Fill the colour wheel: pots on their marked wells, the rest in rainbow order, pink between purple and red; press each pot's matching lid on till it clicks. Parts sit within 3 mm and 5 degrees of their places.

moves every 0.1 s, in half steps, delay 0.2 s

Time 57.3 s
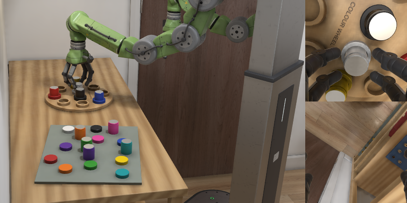C522 R532661795500600500440500420126t518426647i518574647m482574647r482426647e598626770 L434680737500600500427500432041t519528646i518472646m482472646r482528647e505633707

L508480475500494500500
L510494447500490500500
L515498417501486498500
L517498397499484497500
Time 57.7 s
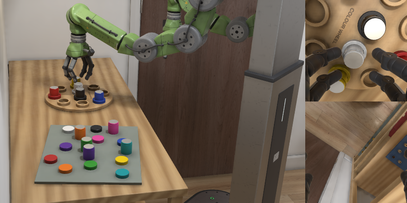C522 R532661795500600500440500420126t518426647i518574647m482574647r482426647e598626770 L435674734499600501429500430040t519528646i518472647m482472647r482527647e505631706

L520498387498484499500
L521498385498484499500
L521496385498484499500
L519496384498484499500
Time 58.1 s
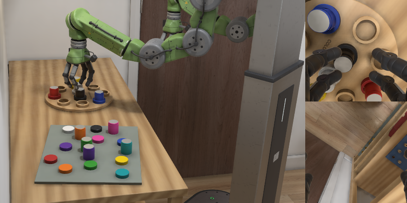C522 R532661795500600500440500420126t518426647i518574647m482574647r482426647e598626770 L438674712499600501437500422040t519528646i518472647m482472647r482527647e510634697

L518498382500484500500
L518500382501484498500
L517498384498486499500
L517498386498486499500
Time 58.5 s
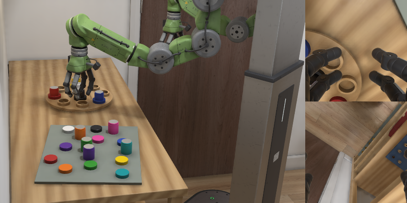C522 R532661795500600500440500420126t518426647i518574647m482574647r482426647e598626770 L441673691499600501446501416040t519528646i518472647m482472647r482527647e516635688

L517500386498484499500
L518502386498484499500
Re500502500 L518502386498484499500e503486463
L518502395498484499500
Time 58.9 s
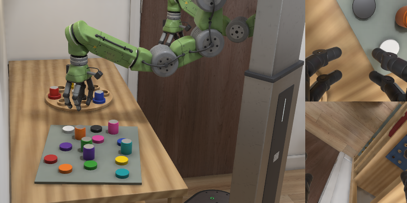C522 R532661795500600500440500420126t518426647i518574647m482574647r482426647e598626770 L445674664500600501457501410040t519528646i518472647m482472647r482527647e517635680

L518504409498484499500
L516506436498488499500
L507504463497492501500
L504504487
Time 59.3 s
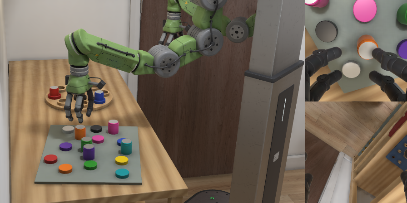C522 R532661795500600500440500420126t518426647i518574647m482574647r482426647e598626770 L448675643500600501467501406040t519528646i518472647m482472647r482527647e517632672

L503502499
hold
hold
L503518499
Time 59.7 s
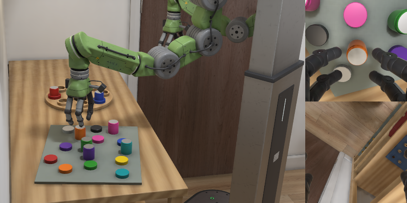C522 R532661795500600500440500420126t518426647i518574647m482574647r482426647e598626770 L449676640500600501469501405040t519528646i518472647m482472647r482527647e517633670

L503536499t500498501i500502500m500503500r500498500
L503542499t500498500i500505499m500505499r500495499
L500534500t500492498i500514496m500514496r500486496e500526500
L502524501t500496500i500505500m500504500r500495500e500522500
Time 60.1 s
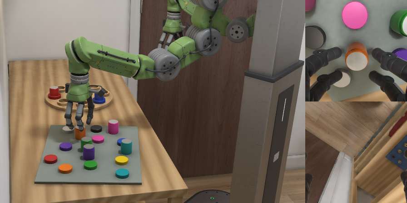C522 R532661795500600500440500420126t518426647i518574647m482574647r482426647e598626770 L449681639500600500469500405038t519527647i518473647m482473647r482527647e517635671

L504512499t500492501i500507501m500507501r500493501e500512500
Lt500491501i500501502m500501502r500499502e500500500
Lt500495500i500504500m500504500r500496500
L502498501t500497499r500498499
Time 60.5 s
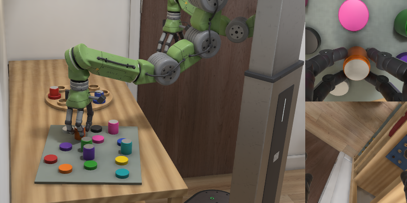C522 R532661795500600500440500420126t518426647i518574647m482574647r482426647e598626770 L449686639500600500469500405022t519520647i518482647m482481647r482518647e518639671

Lt500493497i500514495m500513495r500487495
L501494503t500485494i500523490m500522491r500479491
L501474504t500484493i500524489m500523490r500477490
L498452512500498500500
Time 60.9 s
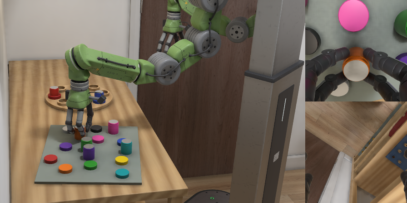C522 R532661795500600500440500420126t518426647i518574647m482574647r482426647e598626770 L449686639500600500469500405015t519516646i518485646m482485646r482515646e518639671

L491432535i500521490m500520491
L484428560500496500500i500522490r500478490
L473442580500496500500t499484492i500524488m500523489r500476488
L470466591501496498500t499482491i500527486m500525487r500473486
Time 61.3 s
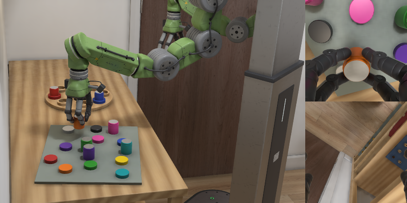C522 R532661795500600500440500420126t518426647i518574647m482574647r482426647e598626770 L447675644500600500470500404013t519515646i518486646m482486646r482514646e517635671

L470486596501496498500i500528485m500527486r500472486
L472494596502494501500t499488495i500520491m500519492r500480492
L472498596t499486494i500522490m500521490r500479490
L470498597502496501500t499487495i500520491m500519491r500480491
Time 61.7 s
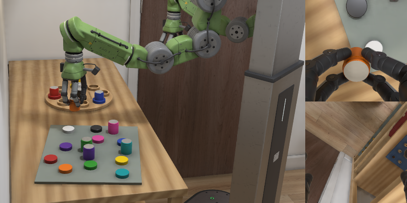C522 R532661795500600500440500420126t518426647i518574647m482574647r482426647e598626770 L440669663500600500474500404012t519514645i518486646m482486645r482514645e513631677

L470498597500496500500t499485493i500523489m500522489r500477489
L470498597500496500500t499483492i500526487m500525488r500474487
L469498599501496503500t499481491i500528485m500527486r500472485
L471496600501496503500
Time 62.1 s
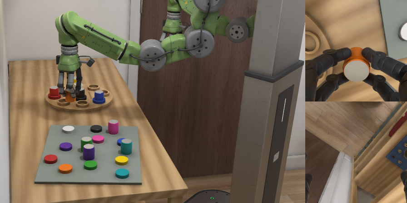C522 R532661795500600500440500420126t518426647i518574647m482574647r482426647e598626770 L434669683501600499477500403012t519514646i518486646m482486645r482514646e508632684

L471496600501496503500
L472496598502496501500t499482491i500527486m500526487r500473486
L472494596502494501500
L473494592
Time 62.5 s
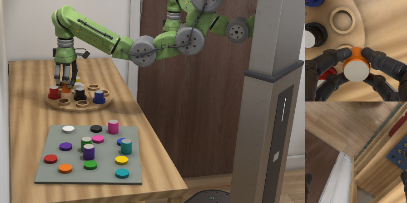C522 R532661795500600500440500420126t518426647i518574647m482574647r482426647e598626770 L427670704500600500480500402012t520514646i518486645m482486645r482514646e501631693

L473498594501496503500
L472500596501496503500
L471504594501496503500
L471510585501496503500
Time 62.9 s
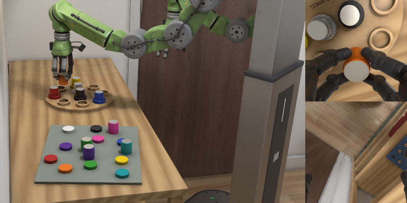C522 R532661795500600500440500420126t518426647i518574647m482574647r482426647e598626770 L421669725501600500483500401011t520513645i518486645m482487645r482514646e494627703

L480530563501496503500
L490546539
L495544515503498503500
L497528503
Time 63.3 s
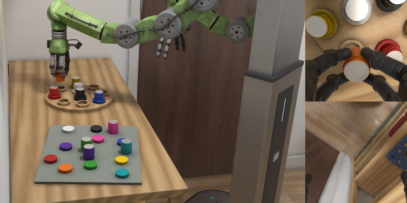C522 R532661795500600500440500420126t518426647i518574647m482574647r482426647e598626770 L416674740501600499486499401010t520513645i518487645m482487645r482514646e487620712

L501514498
L503504499t498486494i500522489m500522489r500477489
Lt498490496i500518492m500517492r500481492e497488501
L503498499
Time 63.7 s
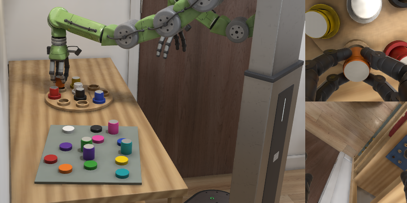C522 R532661795500600500440500420126t518426647i518574647m482574647r482426647e598626770 L415680742500600500486500401010t520513645i518487645m482487645r482514646e487621713

hold
hold
hold
hold
Li500517493m500516493r500482492
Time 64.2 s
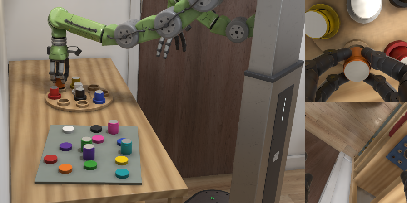C522 R532661795500600500440500420126t518426647i518574647m482574647r482426647e598626770 L415680742500600501486500401011t520514645i518487646m482487645r482515646e487621713

L504496499
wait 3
L503502499
L503508499
L502516501
